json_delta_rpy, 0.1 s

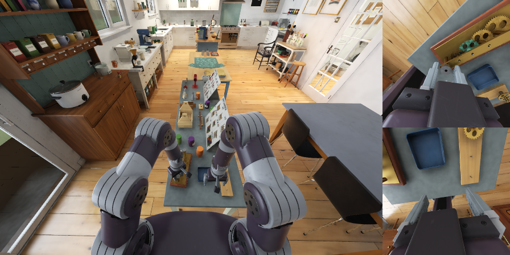R 325 -131 134, 0 0 -100, 0 -100 0, 94. L 378 82 103, 0 1 -100, 63 -77 -1, 38. Base. Camera 24 0 865, 72 0 -70, 0 -100 0

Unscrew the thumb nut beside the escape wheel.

{"left": {"position": {"x": -0.3, "y": 0.9, "z": -0.2}, "rotation": {"roll": 0.0, "pitch": 0.0, "yaw": -6.7}}}
